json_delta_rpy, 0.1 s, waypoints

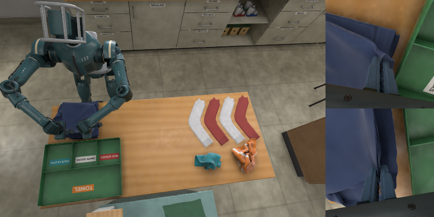R 516 -92 101, -14 -1 -99, 99 8 -14, 5. L 512 56 101, -15 -13 -98, 98 8 -17, 3. Base. Camera 850 442 1323, -38 9 -92, 4 100 8

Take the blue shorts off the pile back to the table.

{"right": {"position": {"x": -4.0, "y": 0.2, "z": 6.0}, "rotation": {"roll": -0.4, "pitch": -0.8, "yaw": 0.0}, "grip": 0.00}, "left": {"position": {"x": -4.0, "y": 0.2, "z": 6.0}, "rotation": {"roll": 0.1, "pitch": 0.0, "yaw": 0.0}, "grip": 0.00}, "base": {"forward": 0.1, "left": 0.0, "turn_left": 0.0}}
